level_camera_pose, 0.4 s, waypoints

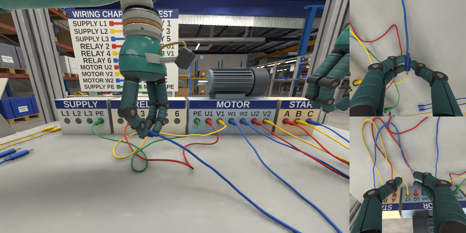R 311 35 242, 0 97 23, -100 0 1, 22, tips 0 -20 146, 12 19 147, -12 19 147. L -52 81 221, -2 100 -1, -44 -1 -90, 7, tips 0 12 145, 12 -12 146, -12 -12 146. Base. Head 0 15. Camera 183, 0 26 97, 100 0 0
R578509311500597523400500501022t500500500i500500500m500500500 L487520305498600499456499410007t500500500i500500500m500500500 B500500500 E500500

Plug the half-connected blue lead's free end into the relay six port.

Rt500499500 L495521326498600502414500449000t500490496i500506498m500507497
